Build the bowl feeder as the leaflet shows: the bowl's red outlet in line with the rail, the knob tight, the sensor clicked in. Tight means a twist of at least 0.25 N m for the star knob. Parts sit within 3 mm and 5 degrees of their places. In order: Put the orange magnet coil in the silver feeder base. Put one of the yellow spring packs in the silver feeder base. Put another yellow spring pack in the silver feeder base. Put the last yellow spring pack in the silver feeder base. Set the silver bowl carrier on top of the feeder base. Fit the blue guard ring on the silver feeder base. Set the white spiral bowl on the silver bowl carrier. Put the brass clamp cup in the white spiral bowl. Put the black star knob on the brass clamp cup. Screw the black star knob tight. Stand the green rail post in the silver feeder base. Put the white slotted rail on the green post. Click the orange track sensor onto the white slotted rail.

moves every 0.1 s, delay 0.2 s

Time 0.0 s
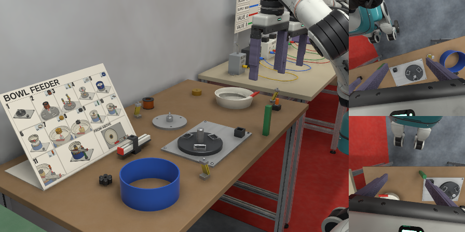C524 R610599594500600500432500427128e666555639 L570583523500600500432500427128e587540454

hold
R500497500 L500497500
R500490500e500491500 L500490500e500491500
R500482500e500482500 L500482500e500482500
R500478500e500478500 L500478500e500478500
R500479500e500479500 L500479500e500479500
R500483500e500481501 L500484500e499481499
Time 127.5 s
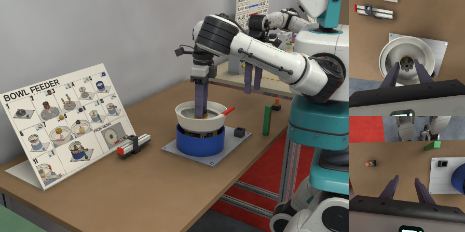C524 R580628614500600500430500428055e625567673 L525627553500600501521499598051e528546479

L500500500500447500500
L500500499500459501460
L500500500500481500460
L500500500500495500460
hold
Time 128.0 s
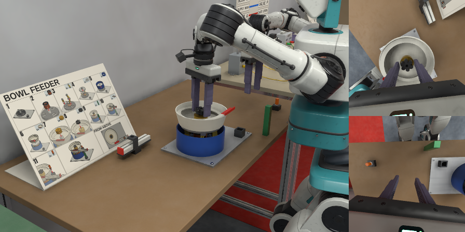C524 R580628614500600500430500428055e625567673 L525627553499600499439500579051e530540481

L500500500500501500462
hold
L500500500500512500500
L500500500500533500500e498504498
L500501500500548500500
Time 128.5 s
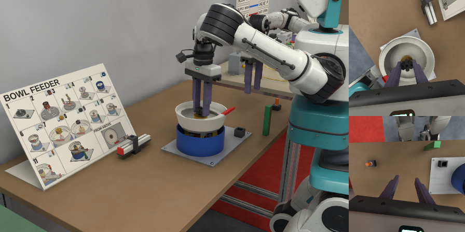C524 R580628614500600500430500428055e625567673 L525627553499600500440500580037e530540481

L500501500500553500500
L500501500500553500500
L500501500500553500500
L500500500500553500500e497508497
L500500500500553500500
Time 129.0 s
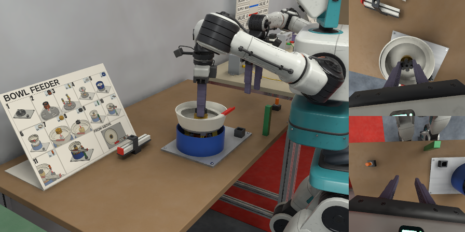C524 R580628614500600500430500428055e625567673 L525627553499600500526500596037e528545479

L500500500500553500500
L500500500500553500500
L500500500500553500500e497508499
L500500500500553500500
L500500500500553499500
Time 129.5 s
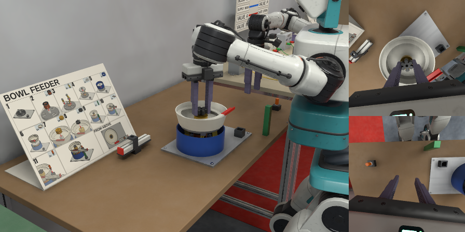C524 R580628614500600500430500428055e625567673 L525627553500600501596500529037e526550478

L500500500500553499500e498507500
L500500500500553500500
L501500500500553500500
L500500500500553499500
L500500500500553499500e498505501
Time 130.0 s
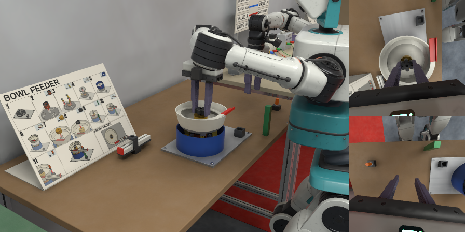C524 R580628614500600500430500428055e625567673 L525627553500600501576500435037e525554478

L500500500500553500500
L500500500500553500500
L500500500500553500500
L500500500500553500500e499504502
L500500500500553500500
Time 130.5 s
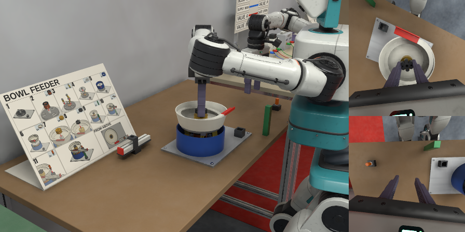C524 R580628614500600500430500428055e625567673 L525627553501600500485500401037e523558478

L500500500500553500500
L500500500500553500500
L500500500500553500500e499504501
L500500500500541500500
L500500500500519500500
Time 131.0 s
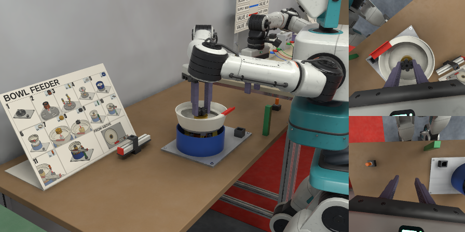C524 R580628614500600500430500428055e625567673 L525627553500600499409500459037e523562478

L500500500500505500500
hold
hold
L500500500500500500514
hold
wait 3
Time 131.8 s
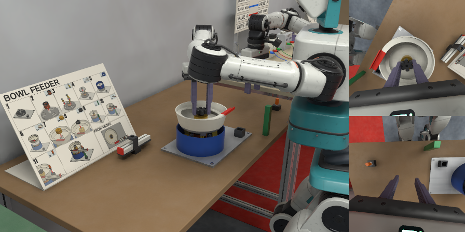C524 R580628614500600500430500428055e625567673 L525627553500600499401500486037e522562478

hold
L500500500500488500500
L500500500500466500500
L500500500500452500500e502492500
L500500500500448500500
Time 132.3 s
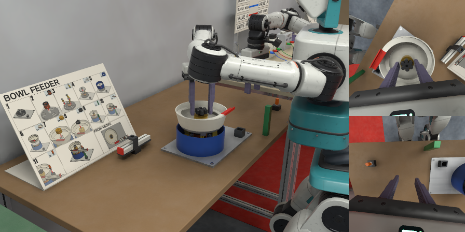C524 R580628614500600500430500428055e625567673 L525627553500600499402500479051e522562478

L501499500500447500500
L500499500500447500500
L500500500500447500500
L500500500500447499500e502493500
L500500500500447499500
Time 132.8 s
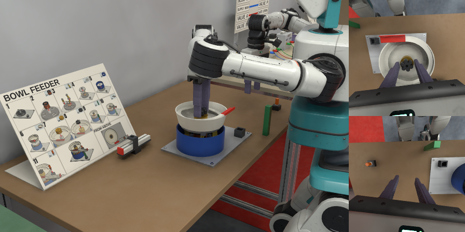C524 R580628614500600500430500428055e625567673 L525627553500600499462500408051e523559478

L500500501500447500500
L500500500500447500500
L500500500500447500500e503490499
L500500500500447500500
L501500501500447500500
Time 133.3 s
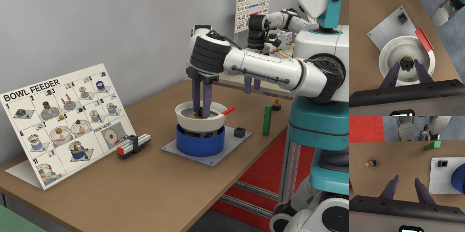C524 R580628614500600500430500428055e625567673 L525627553501600500558499418051e524556478

L500500500500447500500
L500500500500448500500
L500500500500448500500e503490501
L500500500500447500500
L500500500500447500500
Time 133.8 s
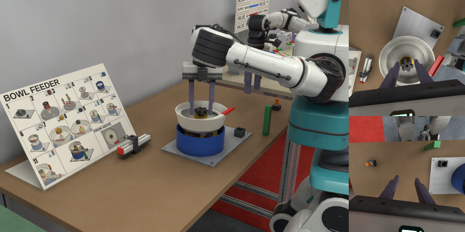C524 R580628614500600500430500428055e625567673 L525627553501600501600499505051e525552478

L500500499500447500500e504490502
L500499500500447500500
L500500500500447500500
L499500500500447500500
L500500500499447500500e505488505
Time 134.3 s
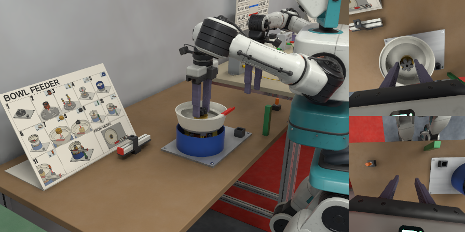C524 R580628614500600500430500428055e625567673 L525627553500600501549499587051e527547479

L500500500499447500500
L500500500500448500500
L500500500500460500460
L500500500500480500460
L500500500500495500460
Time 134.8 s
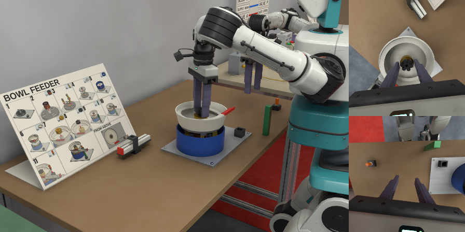C524 R580628614500600500430500429055e625567673 L525627553499600500453500588051e530541481

hold
L500500499500500500460
L500500500500500500490
L500500500500512500490
L500500500500534500490e498504498
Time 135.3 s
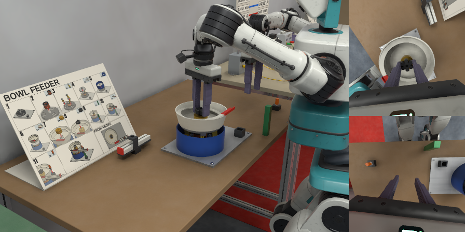C524 R580628614500600500430500428055e625567673 L525627553499600500438500578037e530540481

L500501500500549500500
L500501500500553500500
L500501500500553500500
L500501500500553500500
L500501500500553500500e497508497
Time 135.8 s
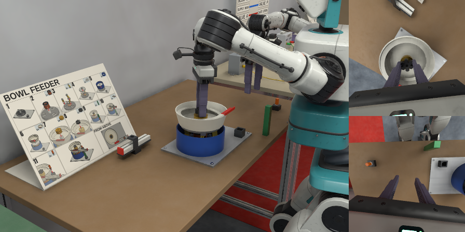C524 R580628614500600500430500428055e625567673 L525627553499600500497500600037e528544480

L500500500500553500500
L500501500500553500500
L500501500500553500500
L500502500500553500500e497508499
L500502500500553500500
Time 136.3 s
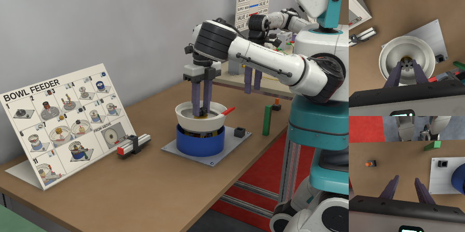C524 R580628614500600500430500428055e625567673 L525627553500600501583500556037e526549478

L500503500500554500500
L501504500500554499500
L501505500500553499500e498507500
L501505500500553499500
L501506500500553499500
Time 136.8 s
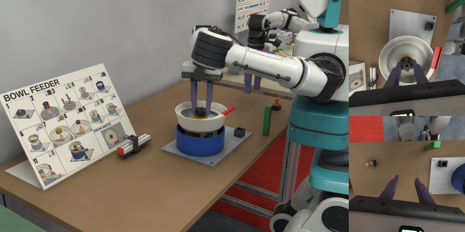C524 R580628614500600500430500428055e625567673 L525627553500600501591500459037e525554478

L501507500500553499500
L501507500500553499500e498507501
L501507500500553499500
L501507500500554500500
L501507500500554500500
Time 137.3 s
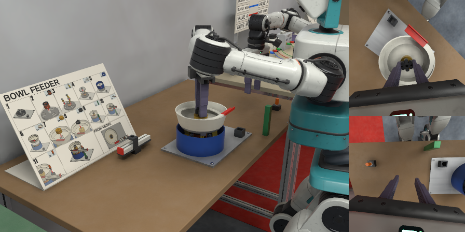C524 R580628614500600500430500428055e625567673 L525627553501600500515500401037e524558478

L501507500500541500500
L501507500500519500500
hold
L501507500500501500500
hold
